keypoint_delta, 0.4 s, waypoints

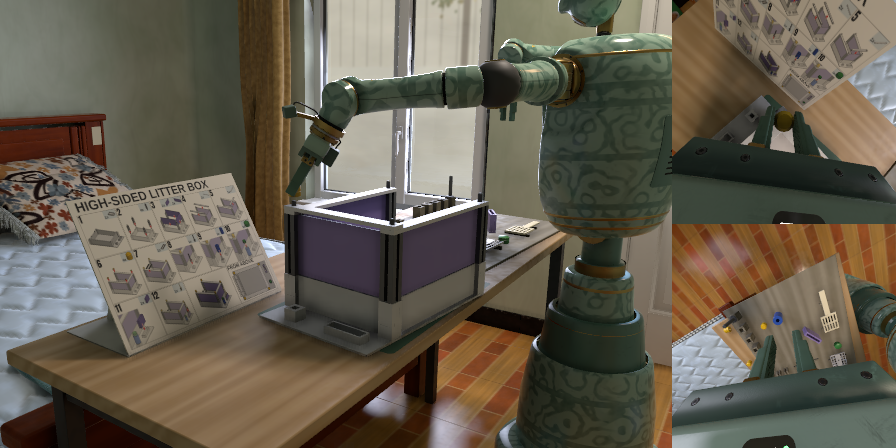R 576 131 2082, 0 100 0, 64 0 -77, 24. L -87 222 1242, -50 86 4, 8 0 100, 25. Base. Camera 1265, 0 23 97, 100 0 0

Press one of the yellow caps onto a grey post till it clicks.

R500501500500499501500499501 L499504502499502475503501524 B500500500
